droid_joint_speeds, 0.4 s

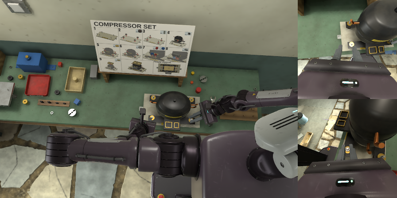R joints 64 20 -127 84 -8 15 -135, 322 74 59, -21 71 -67, 96 29 0, 12. L joints 21 90 -98 127 24 -29 -113, 292 305 130, 56 -10 -82, -17 -98 0, 32. Torso joints 940. Base. Camera -15 275 1339, 32 2 -95, 5 -100 0

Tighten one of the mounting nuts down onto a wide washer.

[-0.22, 0.23, 0.13, 0.27, 0.27, -0.58, 0.17, 0.91, 0.00, 0.00, 0.00, 0.00, 0.00, 0.00, 0.00, 0.71, 0.000, 0.000, 0.000, 0.000]
